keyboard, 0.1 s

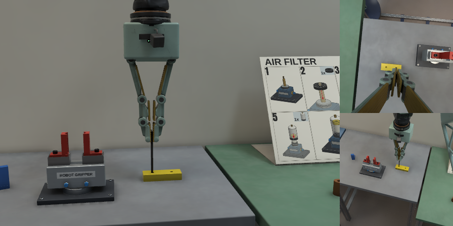R -42 224 906, 0 100 -7, -100 0 -9, 4. Camera 336, 0 20 98, 100 0 0

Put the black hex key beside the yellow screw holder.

> f2 x4
